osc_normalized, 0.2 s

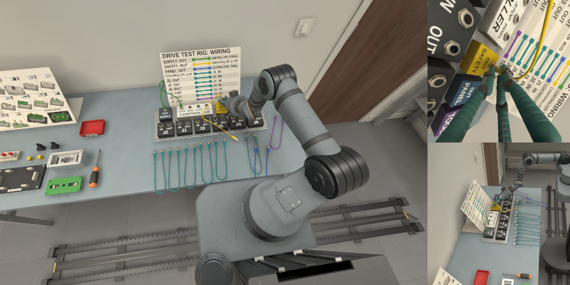R 685 14 81, 73 28 -62, -1 92 40, 17. Base. Head -8 62. Camera 4 160 903, 46 -7 -88, -14 -99 0

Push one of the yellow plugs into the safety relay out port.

[-0.001, -0.003, -0.029, 0.000, 0.000, 0.000, 1.00, 0.000, 0.000, 0.000, 0.000, 0.000]
